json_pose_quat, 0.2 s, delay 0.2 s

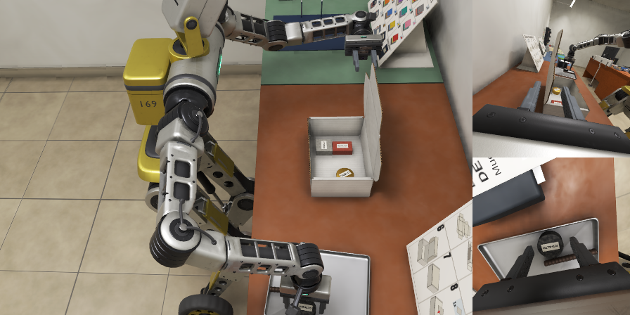R 329 -478 39, 0 1 -100, -99 12 0, 71. L 519 229 201, 1 -100 -9, -100 -1 -1, 40. Base. Camera 298 -1066 1221, -11 67 -74, 99 8 -7
{"right": {"position": [0.329, -0.478, 0.039], "rotation": [0.001, -0.663, 0.749, 0.004], "gripper": 0.071}, "left": {"position": [0.519, 0.229, 0.201], "rotation": [0.474, 0.520, -0.522, 0.482], "gripper": 0.040}, "base": [0.000, 0.000, 0.000]}

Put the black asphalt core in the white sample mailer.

{"right": {"position": [0.329, -0.479, 0.016], "rotation": [0.001, -0.664, 0.748, 0.003]}}
